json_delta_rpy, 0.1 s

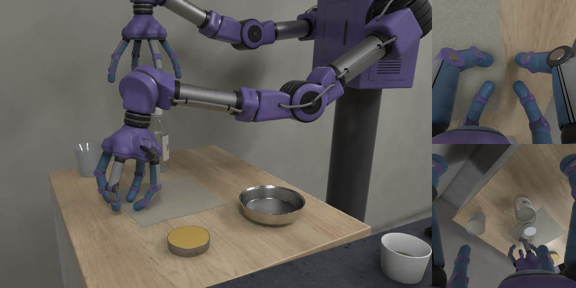R 737 0 275, 0 0 -100, -36 93 0, 195, tips 0 -110 179, 109 0 179, 0 109 179, -109 0 179. L 799 366 24, 21 9 -97, 37 91 16, 53, tips 0 36 179, 35 0 179, 0 -36 179, -36 0 179. Camera 721 1176 401, -17 -94 -29, -99 17 0

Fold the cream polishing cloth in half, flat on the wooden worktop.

{"left": {"position": {"x": 6.7, "y": 3.2, "z": 2.0}, "grip": 0.28}}
